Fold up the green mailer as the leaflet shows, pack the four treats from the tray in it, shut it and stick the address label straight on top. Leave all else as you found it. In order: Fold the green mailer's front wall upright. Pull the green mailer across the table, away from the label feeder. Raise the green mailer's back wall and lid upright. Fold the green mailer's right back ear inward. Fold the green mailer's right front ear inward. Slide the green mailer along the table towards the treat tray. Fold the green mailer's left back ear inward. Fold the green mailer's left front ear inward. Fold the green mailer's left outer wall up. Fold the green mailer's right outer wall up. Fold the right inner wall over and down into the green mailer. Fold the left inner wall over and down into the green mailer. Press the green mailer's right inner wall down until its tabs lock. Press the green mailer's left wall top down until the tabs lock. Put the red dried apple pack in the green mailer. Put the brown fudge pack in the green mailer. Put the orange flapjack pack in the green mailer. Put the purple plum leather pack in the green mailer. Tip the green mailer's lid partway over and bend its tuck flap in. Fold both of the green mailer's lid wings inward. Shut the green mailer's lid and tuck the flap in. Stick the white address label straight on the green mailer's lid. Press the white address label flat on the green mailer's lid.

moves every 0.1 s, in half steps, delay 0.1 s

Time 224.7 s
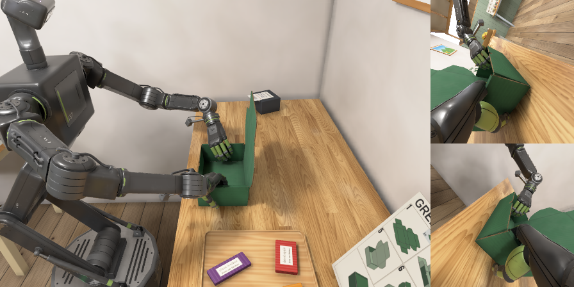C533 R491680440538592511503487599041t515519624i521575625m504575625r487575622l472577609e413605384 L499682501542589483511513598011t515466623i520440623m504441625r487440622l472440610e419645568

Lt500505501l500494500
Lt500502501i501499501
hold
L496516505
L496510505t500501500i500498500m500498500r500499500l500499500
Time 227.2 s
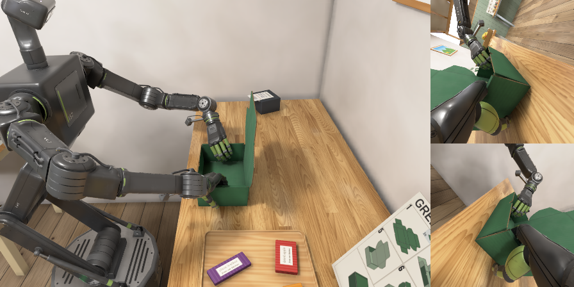C533 R491680440538592511503487599041t515519624i521575625m504575625r487575622l472577609e413605384 L499682502543589483511513598025t515473624i521433625m504432625r487434622l473431610e419645569

L498526504t500499500i500501500m500502500
Lt500495500i500503500m500502500
Lt501491498i500505499m500503499
Lt500502500i500499500m499500500
Lt499504501m500501501
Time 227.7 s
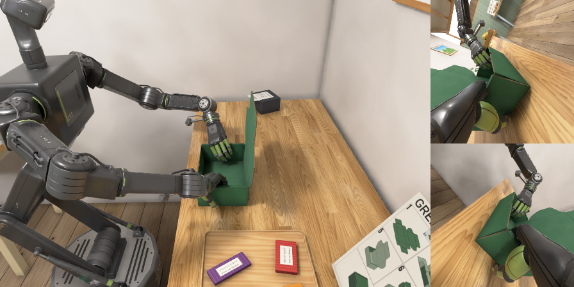C533 R491680440538592511503487599041t515519624i521575625m504575625r487575622l472577609e414605384 L499682502542589483511514598016t516467623i521438624m504434625r487434622l473431610e419645569

Lm500500501
hold
Rt500499500i500501500m500501500r500501500l500501500
R497488502 L499520506
R495474503t500498500i500502500r500502500l500502500 L499516506t500501500i500499500m500499500r500499500l500499500
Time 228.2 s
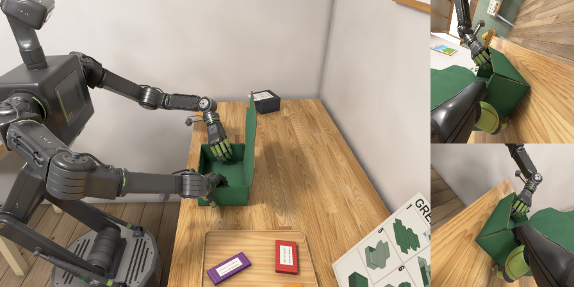C533 R491680440538592511503487599042t515518624i521575625m504576625r487576622l472578609e414606384 L499682502542589483511514598024t515473624i521434625m504434626r487434622l473431610e419645568

R492458503m500501500r500502500 L499510506
R487446502i500502500m500501500l500502500 L498504504
R481440501t500498500i500502500m500502500r500502500l500502500 L498500501t500503500i500497500m500497500r500497500l500497500
R479438497 L498494501t500501500i500499500m500499500r500499500l500499500
R476438492t500497500i500503500m500503500r500503500l500503500 L497486499t500506500i500494500m500494500r500493500l500494500
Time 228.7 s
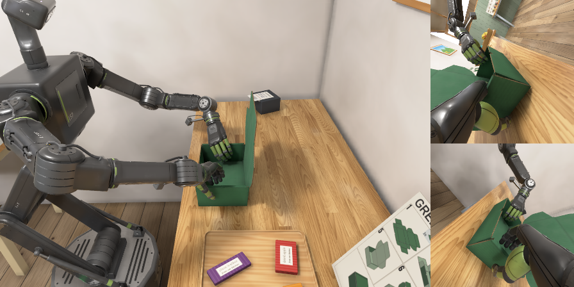C533 R488668440538592511503487599046t515516624i521578625m504578625r487578622l472580609e411598380 L499682502542589484512513599028t515474624i521432625m504432626r487431622l473429610e419645569

R468442485t500498500i500501500m500501500r500501500l500501500 L497480499t500502500i500498500m500498500r500498500l500499500
R464452478t500496500i500504500m500504500r500504500l500504500 L497478499t500509500i500491500m500492500r500491500l500492499
R462464472500502500500t500499500i500501500m500501500r500501500l500501500 L497480499t500503500i500497500m500497500r500498500l500498500
R462472465500504500500t500495500i500505500m500505500r500505500l500505500 L497482499t501507500i500493500m500493500r500493500l500493500
R461478456500504500500t500499500i500501500m500501500r500501500l501501500 L498488501
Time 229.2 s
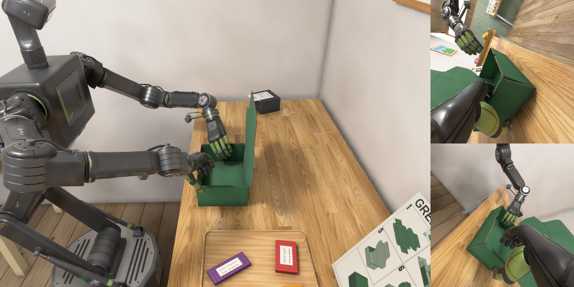C533 R480655434539592511504487599053t515513624i521581625m504581625r487581622l472584609e401590373 L499677502543589484512513599042t514481624i521425625m504425626r487424622l473423609e420644570

R464486457500504500500t500496500i500504500m500504500r500504500 L499492503
R472492466l500501500 Lt500502500
R485496481498502501500l500503500
R494498494
R498498501
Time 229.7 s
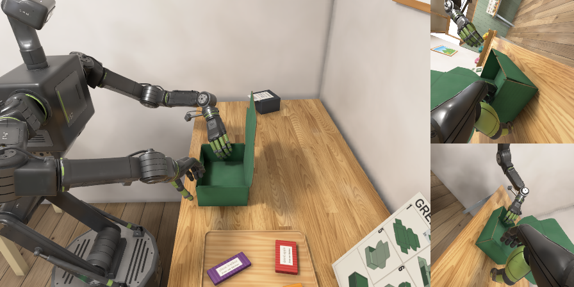C533 R473653425539592509507487599061t515509624i521585625m504585625r487586622l472588609e391589367 L499676502543589484512512599049t515485625i521421625m504421626r487420622l473419610e420643570

hold
hold
R498496504502500499500
R503492508506502498500
R510482515511508498500
R520472523516514494500e505496504
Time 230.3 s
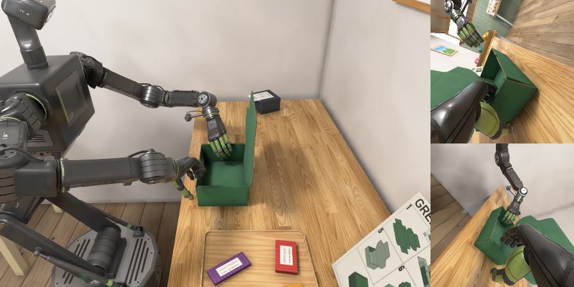C533 R474652426539591511508484598061t515509624i521585625m504585625r487586622l473588609e391590367 L499676502543589484512512599050t515485625i521421625m504421626r487420622l473419610e420643570

R527462530522518493500
R533452531529524493500e505498504
R542442530535530491500 Le502492499
R547440524537536494500
R551438514538542496500e507498503
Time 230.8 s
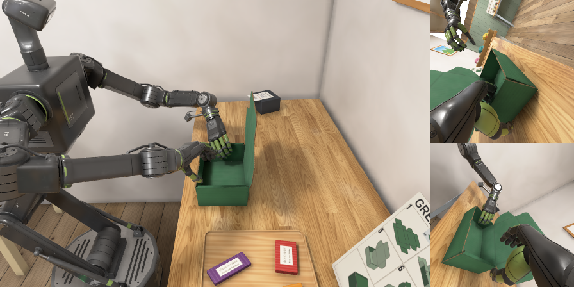C533 R484640433549584524527460587061t515509624i521585625m504585625r487586622l473588609e391589367 L499676502543589484512512599050t515485625i521421625m504421626r487420622l473419610e420643570

R551442504540546499500
R550446493541552504500
R545460482538554510500
R537472473536556517500e508496504
R528490467533556524500
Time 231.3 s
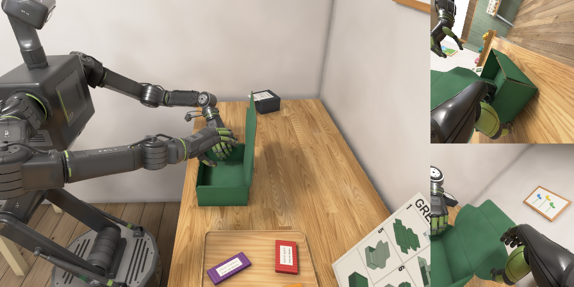C533 R498627432557577528562437547061t515509624i521585625m504585625r487586622l473588609e393588368 L499676502543589484512512599050t515485625i521421625m504421626r487420622l473419610e420643570

R517516460528560532500e508504504
R504532459516556535500e508508504
R489548462503546537500e511512505
R475556466495536539500e511514505
R462560472491528540500e511514505
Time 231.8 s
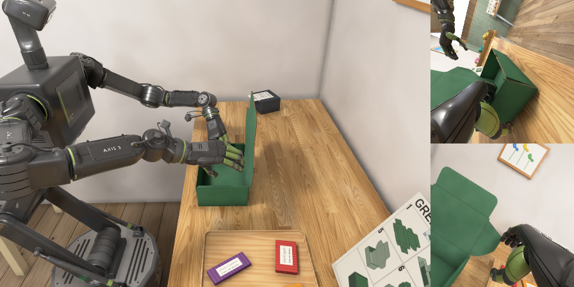C533 R499635420543589516590456501061t515509624i521585625m504585625r487586622l473588609e394590369 L499676502543589484512512599050t515485625i521421625m504421626r487420622l473419610e420643570

R453558481488520539500e509514503
R451550487488514539500e511512505
R451542492490510536500
R453534495492508532500e508512504
R463518498495504525500 L498494501
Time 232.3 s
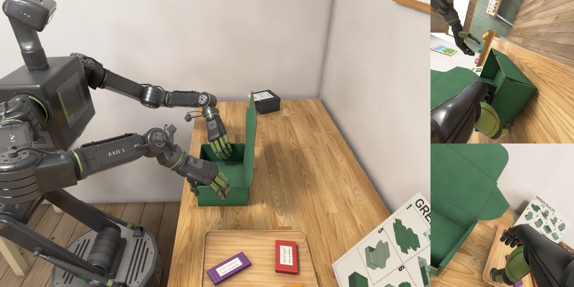C533 R486650415511599502599489489061t515509624i521585625m504585625r487586622l473588609e396593369 L499677502542589484512512599050t515485625i521421625m504421626r487420622l473419610e420644570

R471516500495502518500
R484506501497500509500
hold
hold
hold
hold
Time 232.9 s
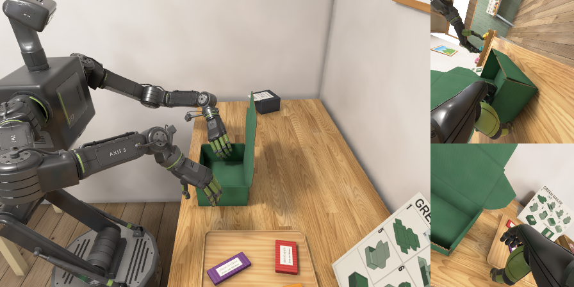C533 R481653415500600500599500488061t515509624i521585625m504585625r487586622l473588609e397594370 L499676502543589484512512599050t515485625i521421625m504421626r487420622l473419610e420644570

hold
hold
R499496503
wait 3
L497498502
L496498505 B501499500
L496498508 B502498500
L496498508 B502497500
L493498507 B503496500
L491498511 B503495500
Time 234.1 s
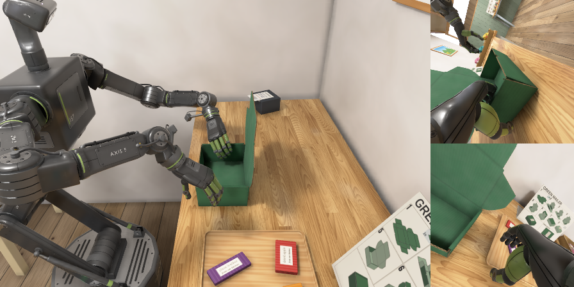C533 R482653414500600500599500488061t515509624i521585625m504585625r487586622l473588609e397594369 L499676502543589484512512599050t515485625i521421625m504421626r487420622l473419610e420644571

L490498514 B504494500
L490498517 B505493500
L488496518 B506492500
L488498518 B506491500
L486498519 B506491500
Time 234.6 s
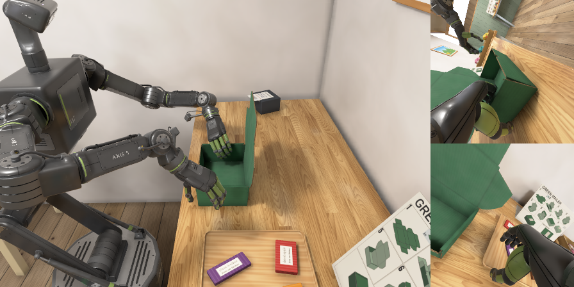C533 R484653411500600500599500488061t515509624i521585625m504585625r487586622l473588609e400594366 L499676502543589484512512599050t515485625i521421625m504421626r487420622l473419610e420645571

L485498520 B507490500
L485498524 B508489500
R498498501 L483498526 B508489500
L483498526 B508489500
L482498527 B508488500
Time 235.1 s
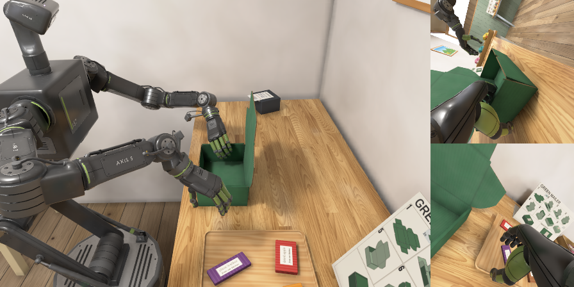C533 R488653405500600500599500488061t515509624i521585625m504585625r487586622l473588609e403594360 L499676502543589484512512599050t515485625i521421625m504421626r487420622l473419610e420646570

L480498528 B509487500
L480498528 B510486500
L481498529 B510486500
L480500528 B509486500
L480498531 B510486500
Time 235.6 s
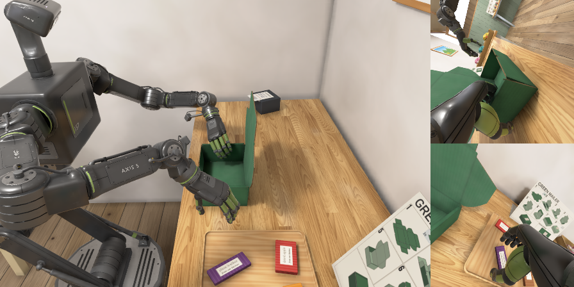C533 R492653398500600500599500488061t515509624i521585625m504585625r487586622l473588609e408594353 L499676502543589484512513599050t515485625i521421625m504421626r487420622l473419610e420646570

L478498529 B510486500
L481498529 B510486500
L481498529 B510486500
L478498529 B510486500
L480498531 B510486500
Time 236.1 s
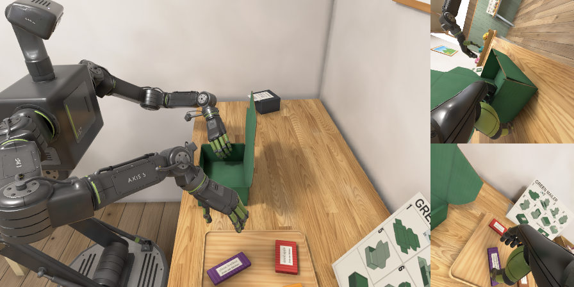C533 R497653390500600500599500488061t515509624i521585625m504585625r487586622l473588609e413594345 L499676502543589484512513599050t515485625i521421625m504421626r487420622l473419610e419646569

L481498529 B509486500
L481498529 B509486500
L480498528 B509487500
L481498525 B509488500
L483500526 B509488500
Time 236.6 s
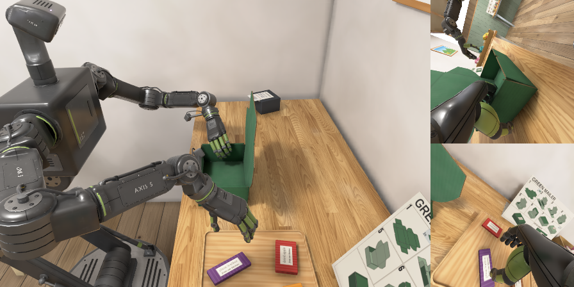C533 R502653383500600500599500488061t515509624i521585625m504585625r487586622l473588609e418594338 L499676502543589484512513599050t515485625i521421625m504421626r487420622l473419610e418645567

L483500526 B508488500
L484498523 B508489500
L485498520 B507490500
L487496521 B507490500
L486498519 B506491500
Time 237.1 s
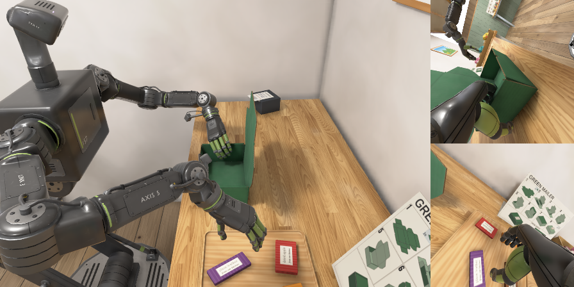C533 R506653377500600500599500488061t515509624i521585625m504585625r487586622l473588609e422594331 L499676502543589484512512599050t515485625i521421625m504421626r487420622l473419610e417643565

L488498518 B506492500
L490498517 B505493500
L490498514 B505493500
L491498511 B504494500
L492498510 B503496500
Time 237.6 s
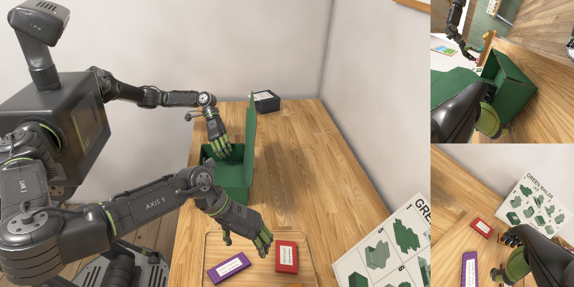C533 R509653372500600500599500488061t515509624i521585625m504585625r487586622l473588609e425594327 L499676502543589484512513599050t515485625i521421625m504421626r487420622l473419610e417642564

L493498507 B502497500
L494498506 B502497500
L496498505
hold
hold
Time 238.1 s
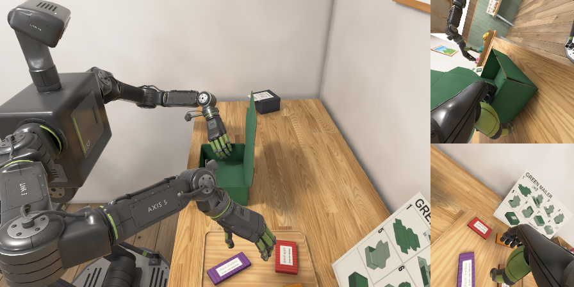C533 R510653371500600500599500488061t515509624i521585625m504585625r487586622l473588609e426594325 L499676502543589484512513599050t515485625i521421625m504421626r487420622l473419610e417641563

hold
Rt500499500i500501500
Rt500495501i501506501m501503501r500495499l500499500
Rt500488501i502513501m501510501r501477491l502484501
Rt501483500i502514500m502516501r502458470l505460489
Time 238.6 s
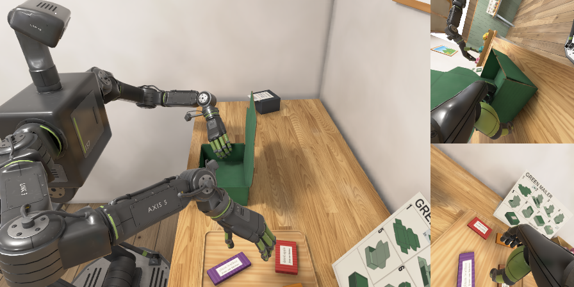C533 R510653371500600500599500488064t515507624i521587626m504586625r487585621l473588609e426594325 L499676502543589484512513599050t515485625i521421625m504421626r487420622l473419610e417641563

Rt501484498i502511498m502517499r502462453l506453467
Ri501508498m502512499r502479458l504469452
Rt500496499m501506499r501495477l501490466
Rl500500482
Rr500500498l501500497
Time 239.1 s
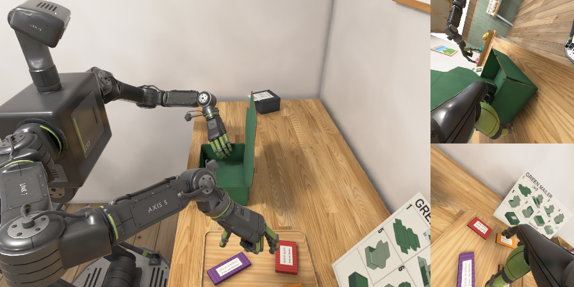C533 R510653371500600500599500488096t515488623i524605624m506606625r490540571l478538566e426594325 L499676502543589484512513599050t515485625i521421625m504421626r487420622l473419610e417641563

R501498502t500501500i500497501r500500496l501500496
R513502508t500506502i500495502m500497501
R527508515500502500500t500504501i500494501m500495500
R544516523500504500500t500505501i500496500
R556524530t500506500m500491499
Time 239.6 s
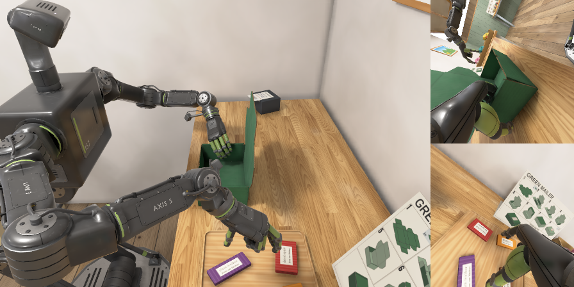C533 R513654372500600500599500488096t515492624i523601626m506604626r490540567l479539560e429594327 L499676502543589484512512599050t515485625i521421625m504421626r487420622l473419610e417641563

R556530530500504500500m500495500
R553532529499504498500t500505500i501498498m500495500
R549536527499504498500t500501500i501499499
R546542525t500509501i500502499m500494500r500501498l500501499e544518548
R543548522501502497500t500505500i500503499m500495500r500500499l500501500
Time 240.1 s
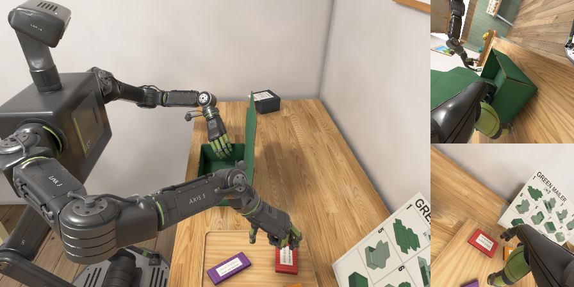C533 R528663380499600499599501484081t515499624i524594627m506596625r490540567l479539560e443598339 L499676502543589484512513599050t515485625i521421625m504421626r487420622l473419610e417641563

R541552521501504497500i500499499m500495500
R530546516i500496500m500499500l500500501
R519532511t500511500i500496501m500493500r500500499l500500499
R507514503t500501500i500497500m500499500r500500501l500499500
Rt500499500
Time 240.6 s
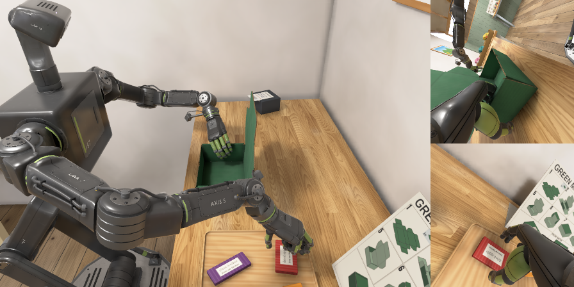C533 R538675385500600500598500482071t515505625i524593626m506589625r490540566l479539559e451605350 L499676502543589484512513599050t515485625i521421625m504421626r487420622l473419610e416641563

Ri500500499r500500501
Rt500498500m500501500
Rt500499500i500498500
hold
R499498498
R498498497
hold
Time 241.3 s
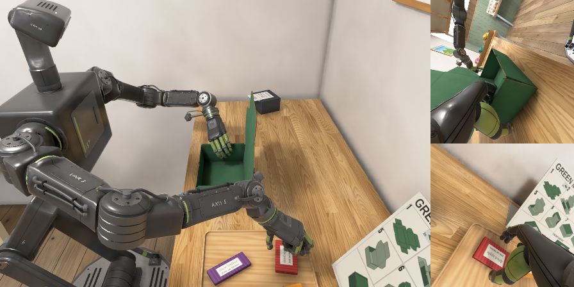C533 R538676385500600500598500482070t515505625i524589626m506589625r490540566l478539560e451605350 L499676502543589484512513599050t515485625i521421625m504421626r487420622l473419610e416641563

hold
hold
R499504498
R499510498
R500516500
R500518500
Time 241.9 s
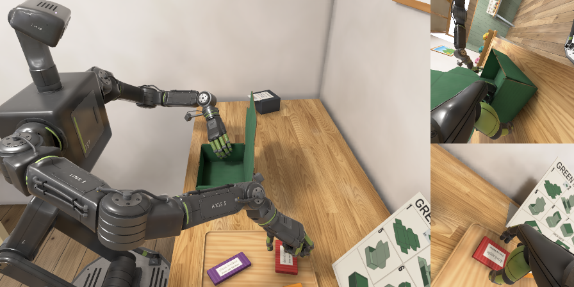C533 R538677385500600500598500482070t515505625i524589626m506589625r490540566l478539560e451606350 L499676502543589484512513599050t515485625i521421625m504421626r487420622l473419610e416641563

R499520498
R499520498
R499516498
R499510498
R499504498
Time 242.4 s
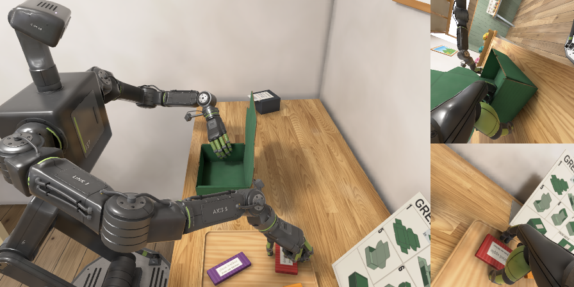C533 R539682385500600500598500482070t515505625i524589626m506589625r490540566l478539560e451609351 L499676502543589484512513599050t515485625i521421625m504421626r487420622l473419610e416641563

hold
hold
Rt500504500i500496500m500495500
hold
Rt500504500i500496500m500495500
Rt500504500i500496500m500495500
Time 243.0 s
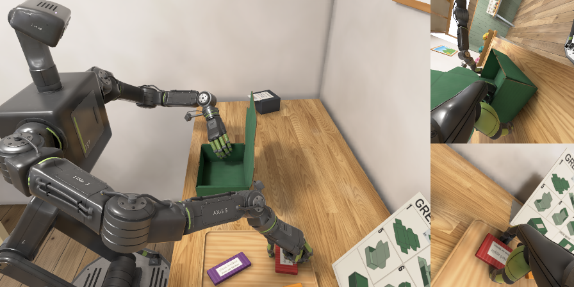C533 R539683385500600500598500482063t515508625i524586626m506585625r490540566l478539560e451609352 L499676502543589484512513599050t515485625i521421625m504421626r487420622l473419610e416641563

Rt500504500i500496500m500495500
Rt500504500i500496500m500495500
Rt500504500i500495500m500495500
Rt500499500m500501500
Rt500502500i500499500m500499500
R497496499t500507500i500499500m500498500r500501498l500501499
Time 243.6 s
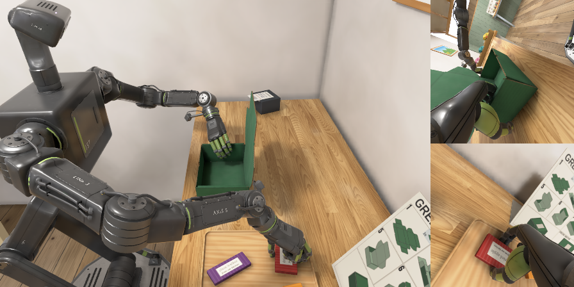C533 R539683385500600500598500482056t515510625i524580626m506581625r490540566l478539560e451609352 L499676502543589484512513599050t515485625i521421625m504421626r487420622l473419610e416641563

R496492501t500512499i500497499m500495499r500500497l501500497
R496486501r500500497l501501497
R496480501i499494499m500494499r500500497e502484499
R494478502t501510499r500500497l501501497
R494478502r500500497
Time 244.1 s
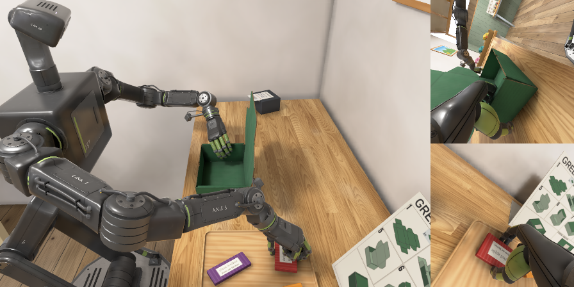C533 R538680385500600500598500482054t515512624i524581625m506581625r490540563l479540556e451608351 L499676502543589484512513599050t515485625i521421625m504421626r487420622l473419610e416641563

R494480502r500500497
R494484502r500500497l500500498
R496490501
Rr500501497l500500498
hold
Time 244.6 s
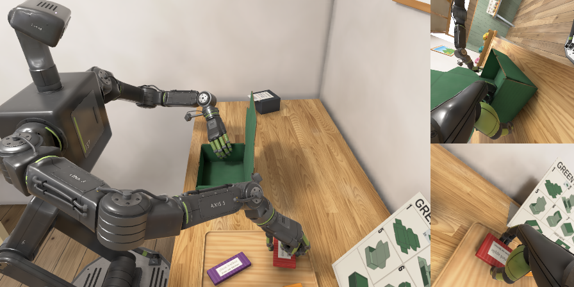C533 R537677385500600500598500482054t515512624i523581625m506581625r490540559l479540553e451605350 L499676502543589484512513599050t515485625i521421625m504421626r487420622l473419610e416641563

hold
R483486504r499501499l500501499
R465472509
R450458515500498500500
R438454520500496500500t500510499r500502499l500501499
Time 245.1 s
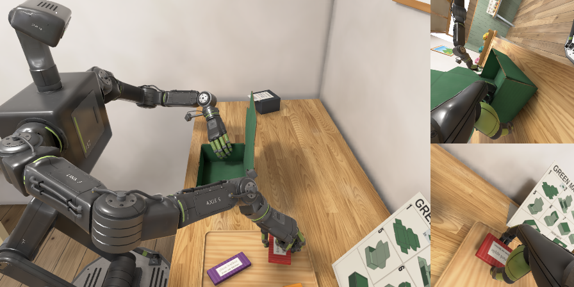C533 R533673387500600500598500482054t515512624i523581625m506581625r490541556l478541551e449604347 L499676502543589484512513599050t515485625i521421625m504421626r487420622l473419610e416641563

R436452526500496500500
R436456531501496502500e484472480
R441462535499496503500 Le502502499
R441466537498496501500e492480491
R437474542501494502500
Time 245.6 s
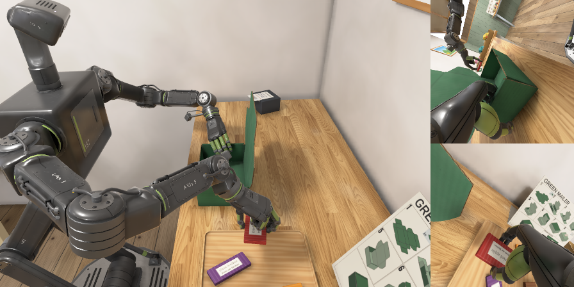C533 R517663395500600499599500486054t515512624i523581625m506580625r490543556l478542550e444597340 L499677502543589484512513599050t515485625i521421625m504421626r487420622l473419610e416640563

R440470547500494500500
R437478554
R440478562501496502500e515484519
R448482566501494502500
R458486569500494500500
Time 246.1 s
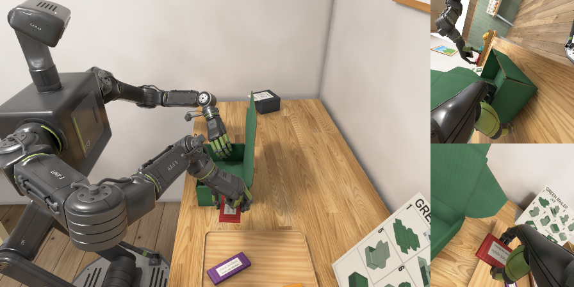C533 R501656409500600500600499490054t515512624i523581625m506580625r490543556l478542550e444594341 L499676502543589484512513599050t515485625i521421625m504421626r487420622l473419610e417641563

R475490570500496500500
R487496571
R495498575501496502500e541496564
R499498580 Le502500499
R500496582500498500500e536498575
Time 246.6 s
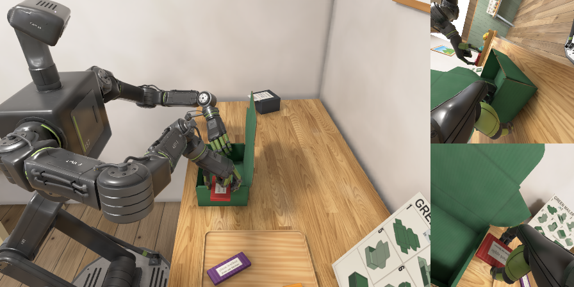C533 R496655429500600500600500494054t515512624i523581625m506580625r490543556l478542550e453593354 L499676502543589484512513599050t515485625i521421625m504421626r487420622l473419610e417641563

R497500582500498500500
R501492581
R502500578500498500500
R506508580e520508580
R507516582
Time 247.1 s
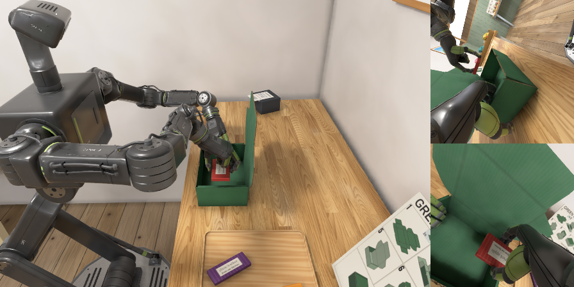C533 R497655451500600499600500496054t515512624i523580625m506580625r490543556l478542550e461594374 L499676502543589484512513599050t515485625i521421625m504421626r487420622l473419610e417641563

R507528579
R505538569
R502548549e502528557
R498558530
R497568514
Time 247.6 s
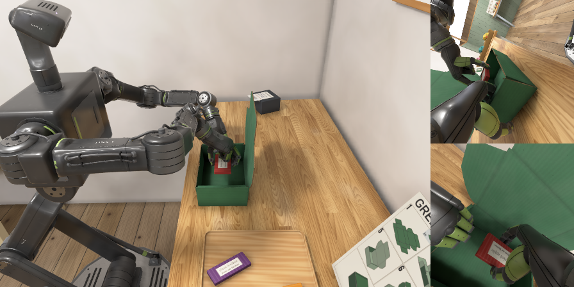C533 R498666469499600499600500496054t515512624i523580625m506580625r490543556l478542550e464600394 L499676502543589484512513599050t515485625i521421625m504421626r487420622l473419610e417641563

R494574506e493570512
R496562501e489576502
R496542498e490560499
R498524497
R496514498
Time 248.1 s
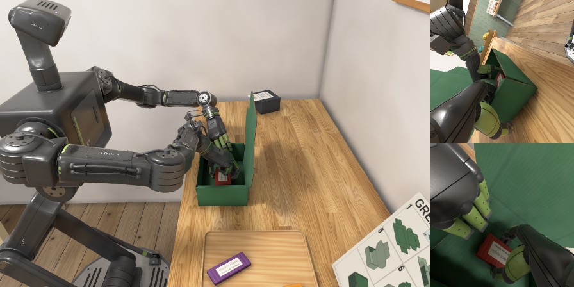C533 R498681471499600499600500496054t515512624i523580625m506580625r490543556l478542550e462615397 L499676502543589484512513599050t515485625i521421625m504421626r487420622l473419610e417641563

R499506498
R499506498
hold
hold
hold
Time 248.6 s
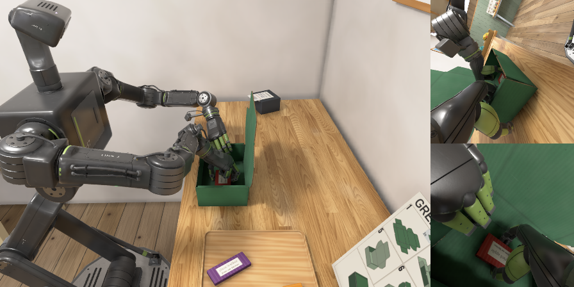C533 R498684471500600499600500496054t515512624i523580625m506580625r490543556l478542550e461617397 L499676502543589484512513599050t515485625i521421625m504421626r487420622l473419610e417641563

Rt500505500i500498500m500497500
Rt501500500i500499500m500499500
Rt500498500i500502500m500502500
Rt500496500i500504500m500504500
Rt500494500i500508500m500508500r500499502l500499501
Ri500506500r500496504l501498505
Rt500497500m500504500r500499505l500498504
Rr500499503l501498504
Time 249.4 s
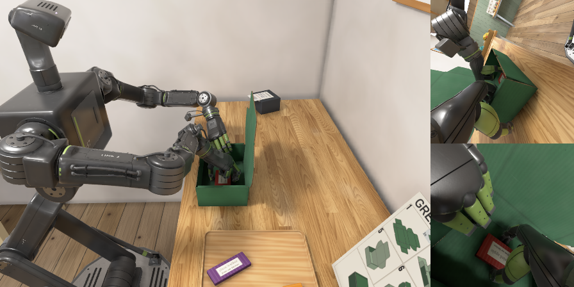C533 R498683471500600499600500496067t515505624i523588625m506587625r490542557l478541552e461617397 L499676502543589484512513599050t515485625i521421625m504421626r487420622l473419610e417641563

Rt500501500r500501505l500499504
hold
Rl500501503
Rr500500502l501500502
hold
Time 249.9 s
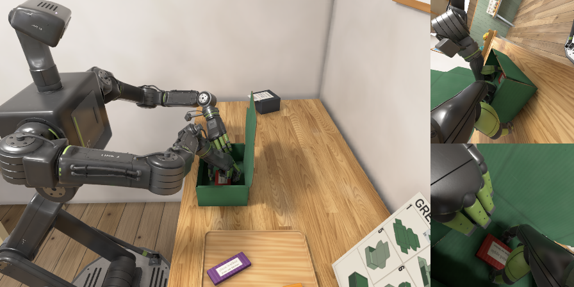C533 R498684471500600499600500496068t515505624i523588625m506588625r490541564l478539558e461617397 L499676502543589484512513599050t515485625i521421625m504421626r487420622l473419610e417641563

R497488499
R499468498r500499501
R498442497
R497420495
R496414486
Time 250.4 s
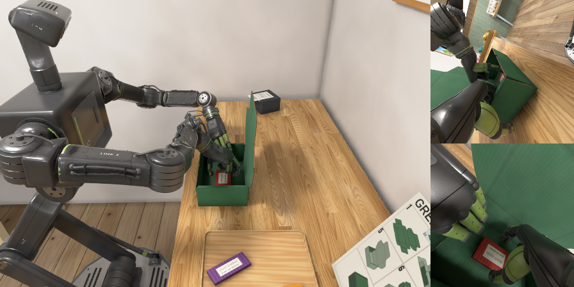C533 R498675470500600500600500496068t515505624i523588625m506588625r490540566l479539559e462614396 L499676502543589484512513599050t515485625i521421625m504421626r487420622l473419610e417641563

R495422474e507454474
R493438454
R492452431
R491468415
R491480407500502500500
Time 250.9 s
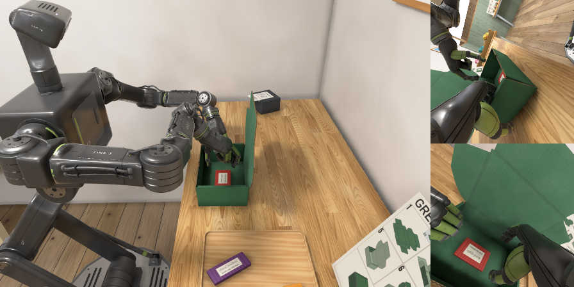C533 R497658459500600500600500496068t515505624i523588625m506588625r490540566l479539559e463604385 L499676502543589483512513599050t515485625i521421625m504421626r487420622l473419610e417642563

R493488406500510500500e482488423
R494494412500522500500
R496498416500530500500
R494504415498532501500
R496500416498532501500e480498453
